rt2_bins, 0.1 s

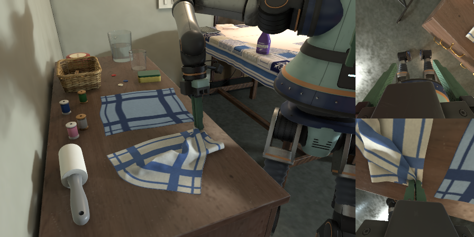R 303 -372 18, 13 16 -98, -64 -74 -21, 2. L 344 -18 257, 0 0 -100, 0 -100 0, 80. Camera 900 -176 398, -80 -35 -50, -40 92 -1

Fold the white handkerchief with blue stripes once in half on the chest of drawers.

0 128 128 129 129 127 128 120 128 128 128 128 128 128 0
